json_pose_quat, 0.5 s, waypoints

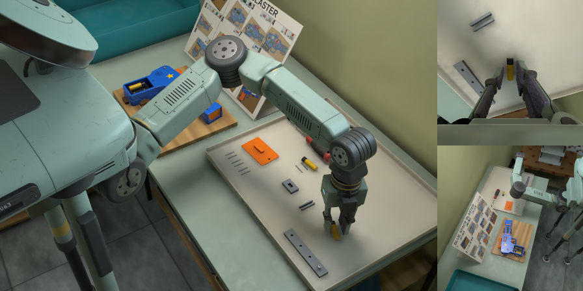R 590 -337 38, 0 0 -100, 84 -55 0, 26. Base. Camera -41 -734 1004, 43 56 -71, 78 -62 -3
{"arm": {"position": [0.590, -0.337, 0.038], "rotation": [0.001, 0.880, 0.475, 0.001], "gripper": 0.026}, "base": [0.000, 0.000, 0.000]}

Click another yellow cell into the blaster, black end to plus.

{"arm": {"position": [0.589, -0.338, 0.025], "rotation": [0.002, 0.880, 0.475, 0.000]}}
